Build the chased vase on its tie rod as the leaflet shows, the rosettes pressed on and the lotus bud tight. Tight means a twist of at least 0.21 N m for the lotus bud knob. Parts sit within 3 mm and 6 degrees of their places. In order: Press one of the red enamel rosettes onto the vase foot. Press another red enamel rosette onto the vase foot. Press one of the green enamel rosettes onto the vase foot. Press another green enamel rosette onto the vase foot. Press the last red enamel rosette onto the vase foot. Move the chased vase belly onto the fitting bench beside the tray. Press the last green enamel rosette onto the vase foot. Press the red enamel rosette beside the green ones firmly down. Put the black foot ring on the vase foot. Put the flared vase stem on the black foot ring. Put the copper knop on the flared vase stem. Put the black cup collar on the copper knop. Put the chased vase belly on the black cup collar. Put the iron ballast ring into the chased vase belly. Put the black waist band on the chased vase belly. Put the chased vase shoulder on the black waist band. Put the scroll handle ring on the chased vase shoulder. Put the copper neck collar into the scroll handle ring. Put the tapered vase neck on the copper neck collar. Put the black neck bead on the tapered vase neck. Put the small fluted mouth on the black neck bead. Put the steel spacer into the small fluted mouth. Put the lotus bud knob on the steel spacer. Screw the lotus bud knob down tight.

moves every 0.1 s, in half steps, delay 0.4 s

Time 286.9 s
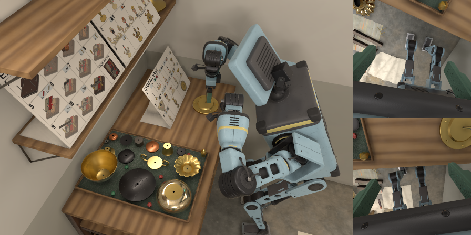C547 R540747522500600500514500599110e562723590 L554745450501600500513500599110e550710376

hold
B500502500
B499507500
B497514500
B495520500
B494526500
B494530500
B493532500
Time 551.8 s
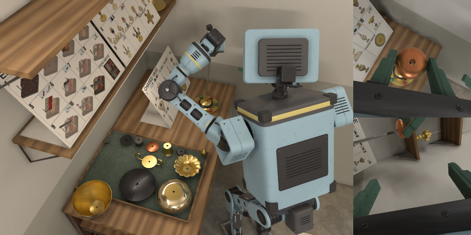C547 R587728567413466537531406487109e690802543 L543719571501578562600499499048e492720498

L500504500
L500504503
L500506503
L500506503
L498504501
L500504500
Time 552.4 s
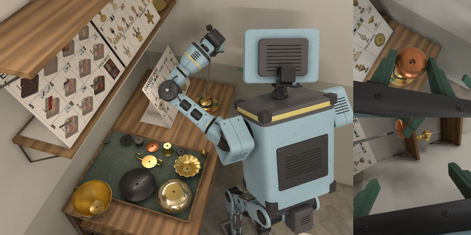C547 R587728567413466537531406487109e690802543 L543719571501578562600499499048e492720498

hold
L500502500
L500502500
L500504500
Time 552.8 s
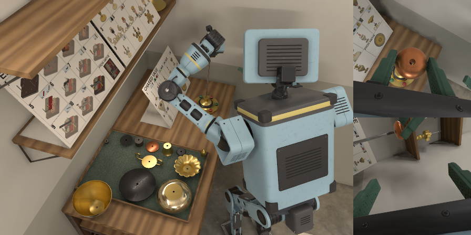C547 R587729567413466537531406487109e690802543 L543720571501578562600499499048e492721498

hold
L499502498
L500504500
hold
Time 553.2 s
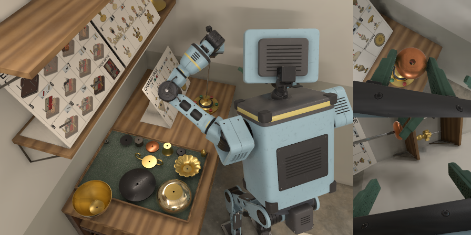C547 R587729567413466537531406487109e690802543 L543721571501578562600499499048e492721498

L502504499
L502504499
L500504500
L498504501
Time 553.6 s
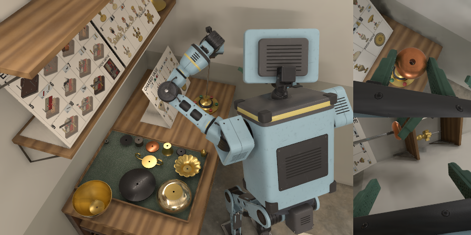C547 R587729567413466537531406487109e690802543 L543722571501578562600499499048e491722498

L500506500
L500506500
L500508500
L500508500
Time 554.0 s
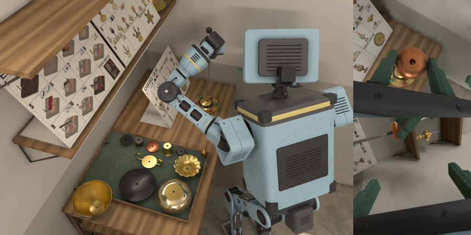C547 R587729567413466537531406487109e690802543 L543723571501578562600499499048e491723498

L500510500
L499510498
L499510498
L500510500
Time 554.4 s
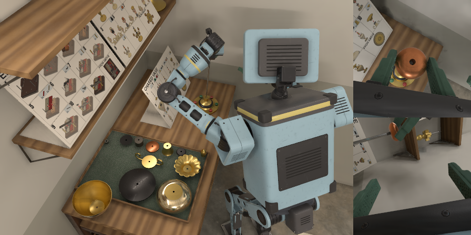C547 R587729567413466537531406487109e690802543 L543725571501578562600499499048e491724498

L500512500
L500512500
hold
hold
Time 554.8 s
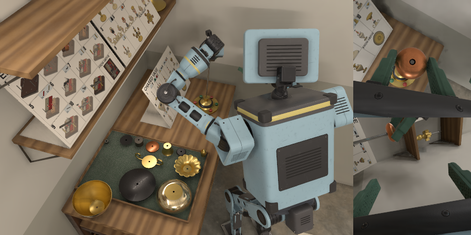C547 R587728567413466537531406487109e690802543 L543727571501578562600499499048e490725497

hold
L500502500
L500508500
L500516500
